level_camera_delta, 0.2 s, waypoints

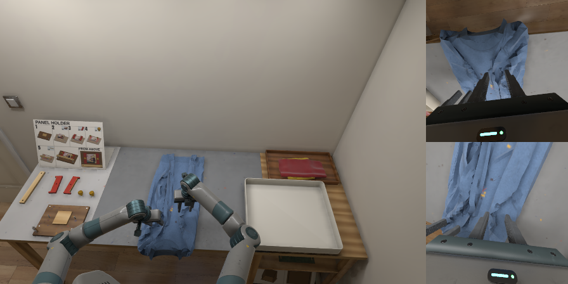R -127 1259 776, -16 98 9, 98 14 16, 46. L -264 1263 698, 15 95 28, -99 16 1, 46. Base. Camera 1349, 1 70 71, 100 -2 0

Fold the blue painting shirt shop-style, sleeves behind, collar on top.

R489517543494490488500 L516515530500505511500 B500500500
